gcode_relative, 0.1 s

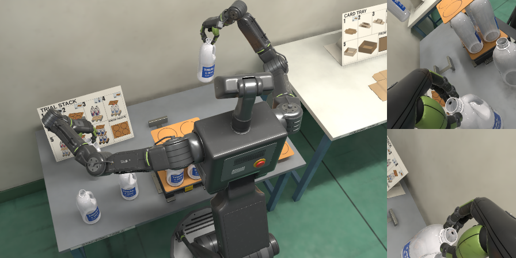R 595 -142 572, -1 5 -100, 84 54 2, 20, tips 15 28 124, 24 63 126, 6 63 125, -10 43 56, -22 42 51. L 444 493 298, 0 0 -100, -9 100 0, 20, tips 15 -30 124, 24 -65 125, 6 -65 125, -10 -41 57, -22 -41 52. Base. Camera -633 485 1684, 56 -26 -79, -38 -92 4

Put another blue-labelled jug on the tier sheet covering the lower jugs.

T1 G91 G1 X0.0 Y0.0 Z0.0 A0.0 B0.0 C0.0 S4.9
T2 G91 G1 X0.1 Y-1.2 Z1.2 A0.0 B0.0 C0.0 S5.1
